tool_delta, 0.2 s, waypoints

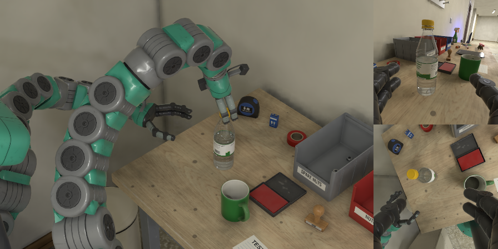R 75 1027 1266, 15 94 31, 33 25 -91, 82, tips 0 -51 145, 12 47 146, -12 47 146. L -47 1229 1418, 91 5 -41, -41 -1 -91, 101, tips 0 58 147, 12 -59 148, -12 -59 148. Camera 1362, -1 65 76, 100 2 0

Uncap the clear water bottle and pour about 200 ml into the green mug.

R508473509496495509491t500504500i500495500m500495500 L481488528506497496499t500502499i500498499m500498499
